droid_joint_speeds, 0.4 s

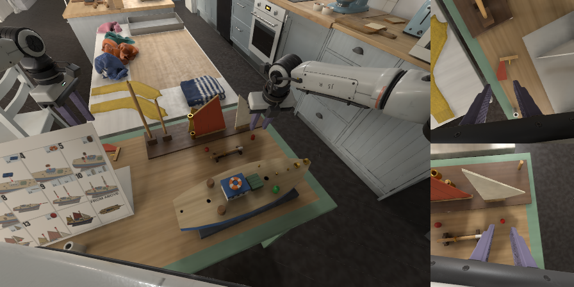R joints 90 12 -107 60 -90 63 -146, 634 -69 103, 25 7 -97, 28 -96 0, 35. L joints 82 63 -83 64 88 -88 -77, 506 522 143, -1 -1 -100, -98 -21 1, 50. Torso joints 409. Base. Head 9 51. Camera 145 13 572, 62 10 -77, 16 -99 0

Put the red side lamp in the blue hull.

[-0.14, -0.11, -0.01, -0.24, -0.02, -0.09, -0.10, 0.72, -0.21, -0.08, -0.14, -0.20, 0.08, 0.35, -0.12, 0.61, -0.001, 0.000, 0.000, 0.000, 0.00, 0.00]
